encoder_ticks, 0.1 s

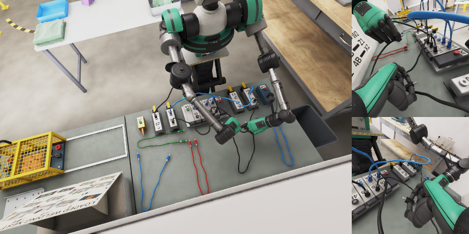R joints 90 10 -101 33 135 -96 -86, 527 -73 159, -26 -10 -96, -38 92 1, 2, tips 18 35 106, 18 58 108, 7 45 63, -10 43 56, -22 41 51. L joints 58 11 -35 47 75 -94 -59, 527 72 77, -35 -3 -94, -10 99 0, 3, tips 19 -33 107, 18 -57 108, 6 -45 63, -10 -43 56, -22 -42 51. Torso joints 312. Base. Camera 829 -337 992, -46 3 -89, 25 96 -9
3070,2160,904,2421,3585,961,1075,2,18,35,106,18,58,108,7,45,63,-10,43,56,-22,41,51,2705,2175,1649,2583,2907,980,1381,3,19,-33,107,18,-57,108,6,-45,63,-10,-43,56,-22,-42,51,312,0,0,2048

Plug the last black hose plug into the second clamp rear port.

3081,2149,911,2392,3585,938,1084,0,20,50,98,22,42,97,7,44,63,-10,43,56,-21,41,51,2748,2187,1662,2527,2907,966,1359,0,20,-50,97,22,-40,97,6,-45,63,-11,-43,56,-22,-42,50,312,0,0,2048
